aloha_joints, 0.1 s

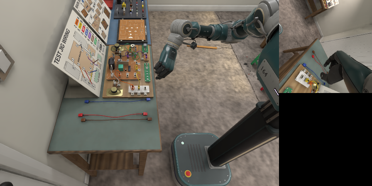R joints -18 44 12 130 -105 69 99, 391 -211 957, 53 0 -85, 1 100 0, 10, tips 14 29 124, 15 65 126, 6 43 74, -10 40 66, -21 39 59. Torso joints 777. Base. Camera 498 308 1550, -3 -57 -82, -100 3 1
[-0.306, 0.765, 0.216, 2.268, -1.835, 1.208, 1.729, 0.11, 0.014, 0.029, 0.124, 0.015, 0.065, 0.126, 0.006, 0.043, 0.074, -0.010, 0.040, 0.066, -0.021, 0.039, 0.059, 0.777, 0.000, 0.000, 0.000]

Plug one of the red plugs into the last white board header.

[-0.305, 0.766, 0.214, 2.270, -1.837, 1.209, 1.732, 0.11, 0.015, 0.029, 0.124, 0.015, 0.065, 0.126, 0.006, 0.043, 0.074, -0.010, 0.040, 0.066, -0.021, 0.039, 0.059, 0.777, 0.000, 0.003, 0.000]
